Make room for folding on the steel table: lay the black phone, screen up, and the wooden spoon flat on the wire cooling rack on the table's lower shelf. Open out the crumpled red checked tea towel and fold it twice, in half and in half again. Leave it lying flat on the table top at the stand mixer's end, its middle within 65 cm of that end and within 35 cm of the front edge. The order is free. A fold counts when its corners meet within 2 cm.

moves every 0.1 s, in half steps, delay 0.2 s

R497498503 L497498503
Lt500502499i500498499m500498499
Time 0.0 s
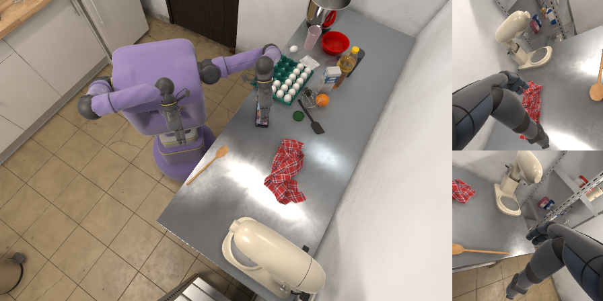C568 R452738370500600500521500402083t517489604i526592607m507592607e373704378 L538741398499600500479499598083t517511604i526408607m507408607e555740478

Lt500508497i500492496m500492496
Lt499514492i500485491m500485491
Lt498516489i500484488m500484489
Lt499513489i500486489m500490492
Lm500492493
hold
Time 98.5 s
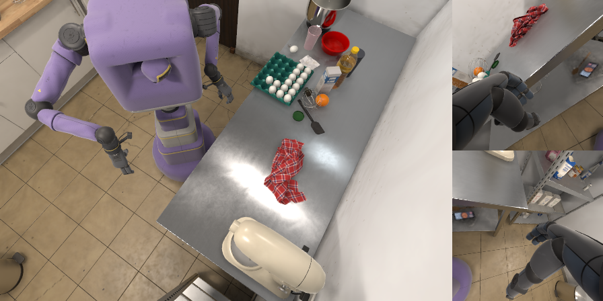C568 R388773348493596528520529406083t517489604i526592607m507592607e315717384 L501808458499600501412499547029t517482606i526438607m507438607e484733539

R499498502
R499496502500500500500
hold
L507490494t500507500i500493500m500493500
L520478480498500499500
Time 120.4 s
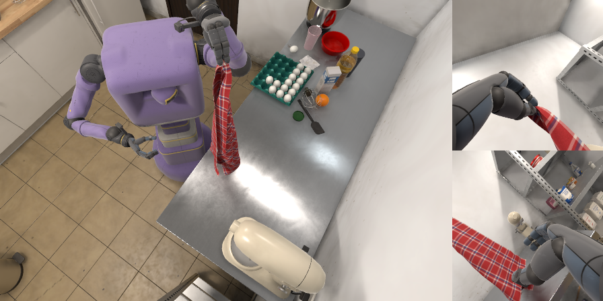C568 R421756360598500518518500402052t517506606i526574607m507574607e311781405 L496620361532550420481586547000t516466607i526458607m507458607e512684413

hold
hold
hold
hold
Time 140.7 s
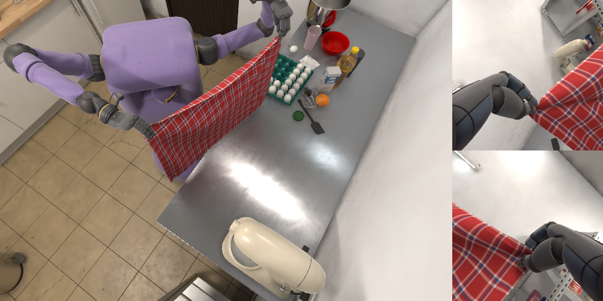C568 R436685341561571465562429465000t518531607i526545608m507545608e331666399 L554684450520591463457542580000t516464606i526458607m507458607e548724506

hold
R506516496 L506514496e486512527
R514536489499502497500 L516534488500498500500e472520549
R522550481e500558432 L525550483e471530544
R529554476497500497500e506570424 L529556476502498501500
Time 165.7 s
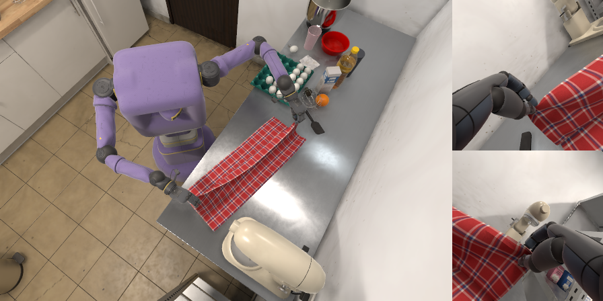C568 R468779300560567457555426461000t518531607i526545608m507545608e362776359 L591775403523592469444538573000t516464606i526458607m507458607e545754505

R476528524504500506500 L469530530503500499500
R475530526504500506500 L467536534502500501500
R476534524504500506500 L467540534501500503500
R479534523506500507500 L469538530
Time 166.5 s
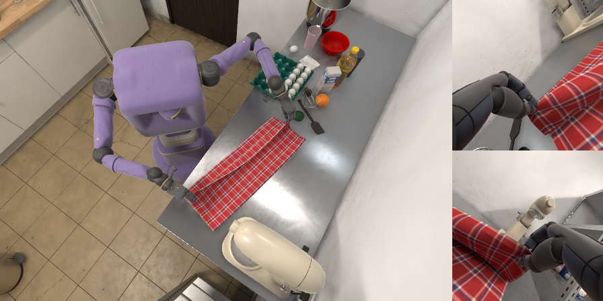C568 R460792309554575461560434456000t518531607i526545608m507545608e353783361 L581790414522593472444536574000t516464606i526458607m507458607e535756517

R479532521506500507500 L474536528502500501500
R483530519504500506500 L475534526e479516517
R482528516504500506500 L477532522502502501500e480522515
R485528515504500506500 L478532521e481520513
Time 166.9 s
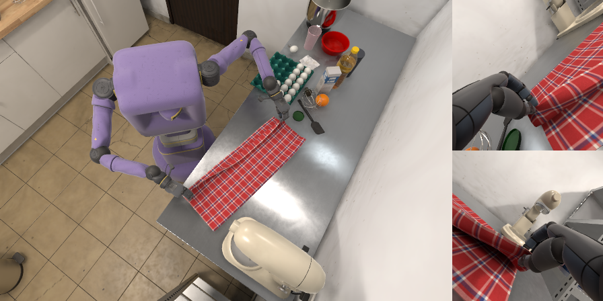C568 R456800313550579464564438454000t518531607i526545608m507545608e349785362 L575799420521594473443535575000t516464606i526458607m507458607e530759521

R487526514504500506500 L478528521e484510511
R487524514 L480526520e484512511
R491510509501500503500 L488514512e490512507
R496504505 L494504504e501502498
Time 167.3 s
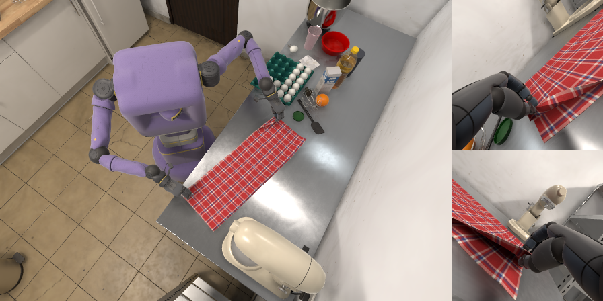C568 R453806316547581466566442452000t518531607i526545608m507545608e346788363 L571805424521594473444534575000t516464606i526458607m507458607e526762525

Le503498497
hold
R497496501
hold
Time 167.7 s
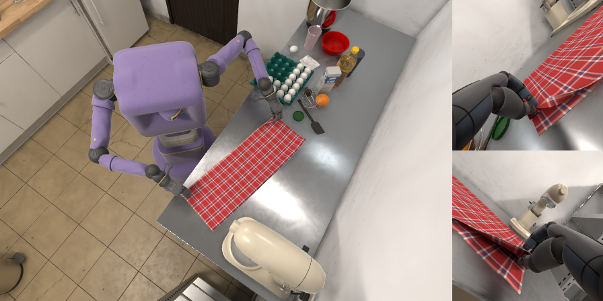C568 R453807316546582466566443452000t518531607i526545608m507545608e346788363 L571806424520594473444534575000t516464606i526458607m507458607e525763525

hold
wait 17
R497498503503500503500 L497498501503498503500
R494500504507500510500 L496502498506496505500
R492502503511500514500 L495506498510494507500
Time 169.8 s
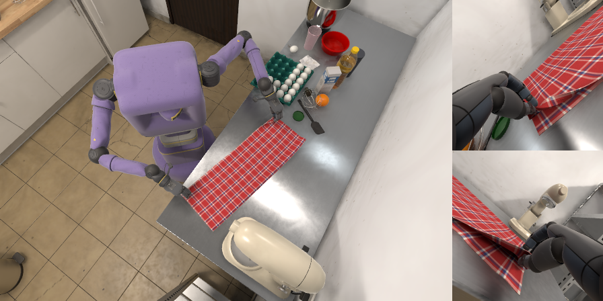C568 R453807316546582467567443452000t518531607i526545608m507545608e346787363 L571806424520594473443534575000t516464606i526458607m507458607e526762525

R492502503512500516500 L493508497511492509500
R492500503511500516500 L493506497511494509500
R494500504508500512500 L495504498508496506500
R497500503506500507500 L496502500505496504500
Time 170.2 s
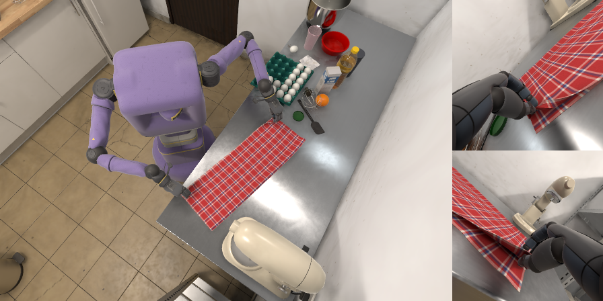C568 R452807317537589473572454448000t517531607i526545608m507545608e347780360 L570808424516597481438525575000t516464606i526458607m507458607e530761522

hold
L497498501500500500500
R497496503
hold
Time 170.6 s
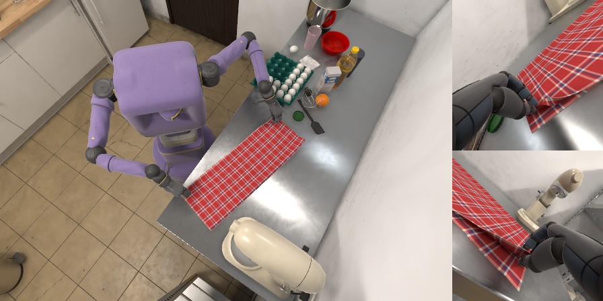C568 R451808317533591476574459446000t517531607i526545608m507545608e348778359 L570809423514598484437521574000t516464606i526458607m507458607e531760521

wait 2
R497498501t504537480i500476484m500485492 Lt505467481i500521485m500512493
Rt502523489i500488491m500495495 Lt503482491i500508493m500501498
Rt500498498i500508498m500512499 Lt501507499i500487500m500487500
Rt499484499i500520498m500520499 Lt500522500i500480500m500477501
Rt499481499i500520499m500519499 Lt501525500i500475500m500479501
Rm500513500 L499496502t500520500m500483499
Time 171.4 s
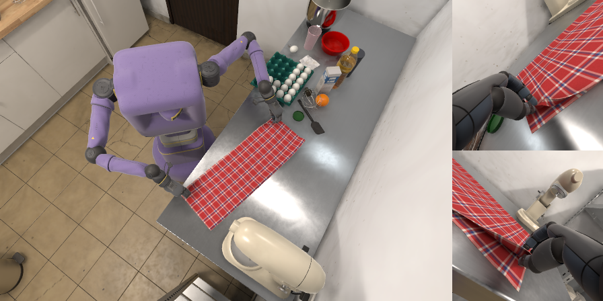C568 R451808317533591476574459446002t518532605i526549606m507550606e347778359 L570809423514598484437521574000t517466605i526452606m507452606e531760521

Rt500493500i500505500 Lt500508499i500493499m500493499
Ri500501500m500501500 Lt500502500
hold
Rt500501500i500499500m500499500
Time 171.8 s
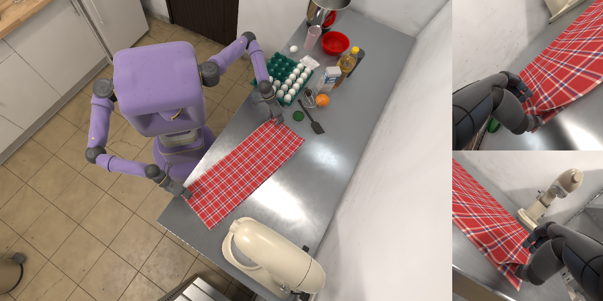C568 R451808317533591476574459446037t517514605i526566606m507566606e347778359 L570809424514598484436521574040t517487605i526432606m507432606e531760521

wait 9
R499498502
hold
R497498501
hold
hold
R493498506 L492496507502502501500
R487498510 L486496518505504504500
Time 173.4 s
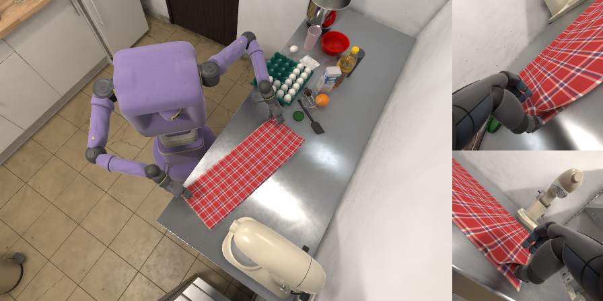C568 R451808317533591476574459446035t517515605i526565606m507565606e348778359 L570809424514598484436521574040t517487606i526432606m507432606e531760521

R482498512 L480494524506504505500
R479498513 L480494524506506505500
R477498512 L482492525506508505500
R477494512 L483490528506508505500e484476511
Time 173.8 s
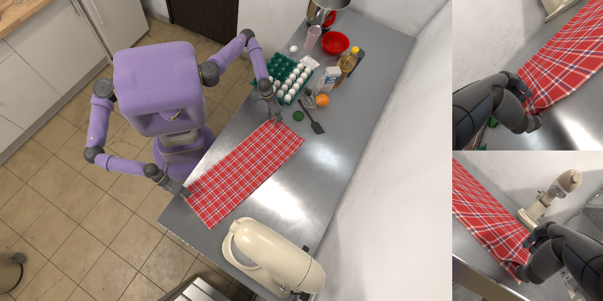C568 R448808319533591476574459446035t517515605i526565606m507565606e344779360 L566809428510599488438515577040t517487606i526432606m507432606e528756523

R474490508 L483482528506510505500e484472511
R473486506e478498505 L483472523506512505500e487464505
R477478503501498503500 L486460507505514504500e496464498
R485468500504496506500 L488450488504516502500e506474492
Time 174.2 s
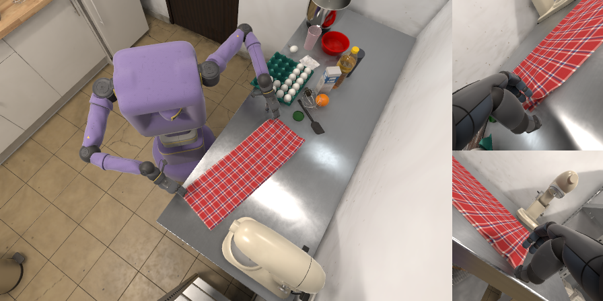C568 R443807320533591476574459446035t517515605i526565606m507565606e339778361 L563806433505600493444509582040t517487606i526432606m507432606e524749526

R493456497505492509500 L487444475500516500500e513482486
R499452497506492511500 L482446466498516499500e521492483
R506448496508490512500 L476450456498514499500e530498478
R514450493508488512500 L468458449496512498500
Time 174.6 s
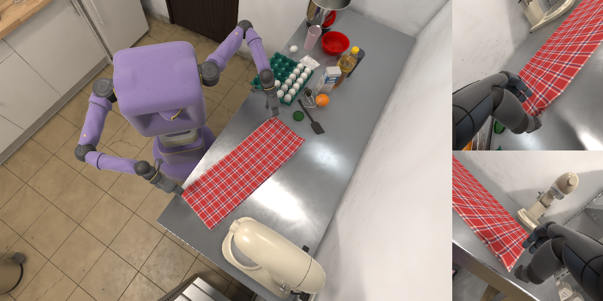C568 R442799320529594481578465448035t517515605i526565606m507565606e339770359 L560795428504600493454508589040t517487606i526432606m507432606e526745523

R515460491506488511500 L466466450496510500500
R514468493505490509500 L469470456496510498500
R510480498502494505500 L479480473
L490490489498502499500
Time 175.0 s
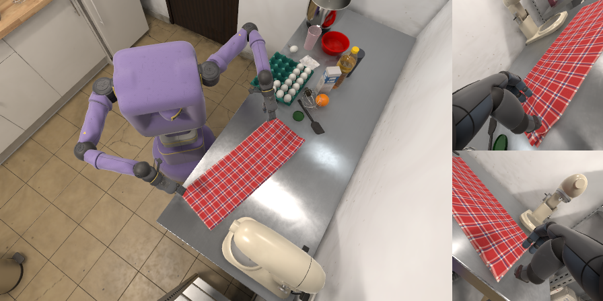C568 R445791318522597488585475454035t517515605i526565606m507565606e345761357 L554788418504600491462510592040t517487606i526432606m507432606e532745518

R497496501
hold
R497498501500500500500
hold
L502500505500498500500
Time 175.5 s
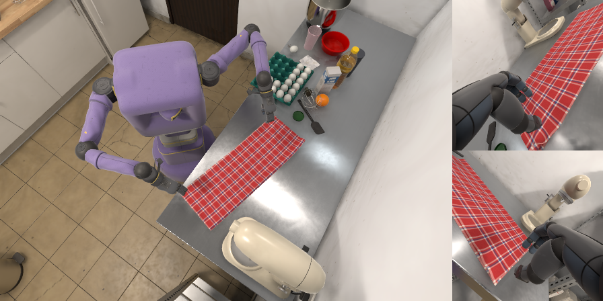C568 R446790318521597488586476455035t517515605i526565606m507565606e346760357 L552787416504599490463510592040t517487606i526432606m507432606e534745517

L515512515504492502500
L530524526505484502500
L542534534506478505500
L545538536508474506500
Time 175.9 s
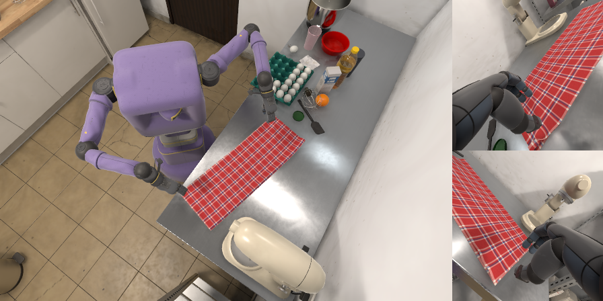C568 R446790318521597488586476455035t517515605i526565606m507565606e346761357 L556790419503600493457508590040t517487606i526432606m507432606e533744518

L547540536511474505500e507502494
L541540531509478504500
L524538520507484503500
L510536511505490502500
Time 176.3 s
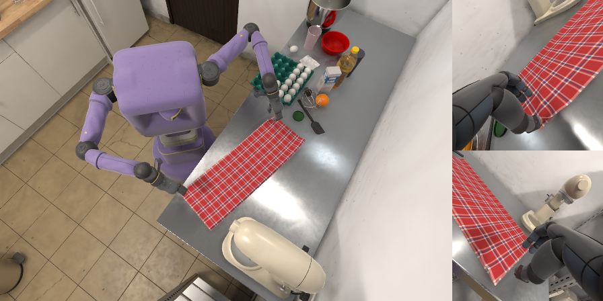C568 R446790318521597488586476455035t517515605i526565606m507565606e346760357 L566799426500600500441500581040t517487606i526432606m507432606e533744517

L506534507505494502500
L501532507505494504500
L492522512
L487510518
